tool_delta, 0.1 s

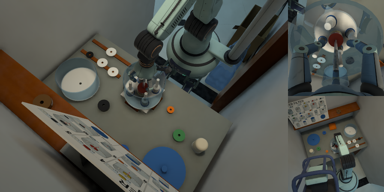R 45 785 431, 0 100 0, -60 0 -80, 64, tips 0 -40 147, 34 20 147, -35 20 146. Base. Camera 916, 5 91 42, 100 -6 0

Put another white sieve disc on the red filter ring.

R500500460500500500499t500500500i500499500m500500500 B500500500
